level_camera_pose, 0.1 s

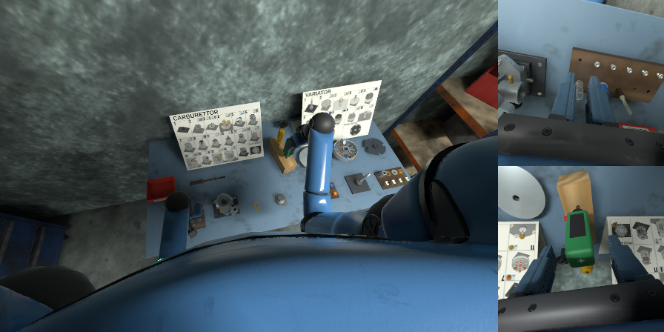R 202 691 463, -13 95 30, -91 0 -40, 70. L -227 830 179, 1 100 -1, -98 1 -21, 19. Base. Camera 931, 0 89 46, 100 0 0
R550673366487595530409500460070 L443708295501600499402501479019 B500500500

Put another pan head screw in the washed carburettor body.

R551673366 L437713294500600500402500479019
